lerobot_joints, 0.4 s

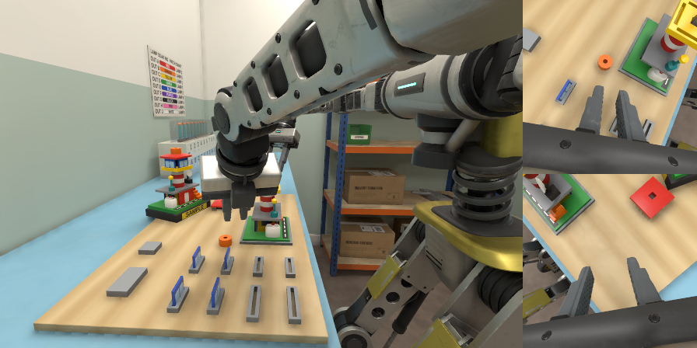R joints 87 81 -93 126 -84 57 -20, 379 -230 124, 23 44 -87, 88 -47 0, 42. L joints 101 58 -114 116 -77 40 -22, 429 127 111, 19 -56 -81, -95 -32 0, 17. Torso joints 379. Base. Camera 349 543 274, 8 -97 -22, -100 -8 0
{"right_j1.pos": 87.1, "right_j2.pos": 81.0, "right_j3.pos": -93.0, "right_j4.pos": 126.4, "right_j5.pos": -83.8, "right_j6.pos": 57.2, "right_j7.pos": -19.9, "right_grip.pos": 39, "left_j1.pos": 101.0, "left_j2.pos": 57.8, "left_j3.pos": -114.0, "left_j4.pos": 115.7, "left_j5.pos": -77.3, "left_j6.pos": 39.9, "left_j7.pos": -22.2, "left_grip.pos": 16, "t1.pos": 379.4, "forward.pos": 0.0, "left.pos": 0.0, "turn_left.pos": 0.0}

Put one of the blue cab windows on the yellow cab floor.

{"right_j1.pos": 87.2, "right_j2.pos": 81.0, "right_j3.pos": -93.0, "right_j4.pos": 126.4, "right_j5.pos": -83.8, "right_j6.pos": 57.2, "right_j7.pos": -19.9, "right_grip.pos": 39, "left_j1.pos": 89.7, "left_j2.pos": 55.3, "left_j3.pos": -107.8, "left_j4.pos": 101.3, "left_j5.pos": -60.4, "left_j6.pos": 47.0, "left_j7.pos": -58.5, "left_grip.pos": 16, "t1.pos": 379.5, "forward.pos": 0.0, "left.pos": 0.0, "turn_left.pos": 0.0}
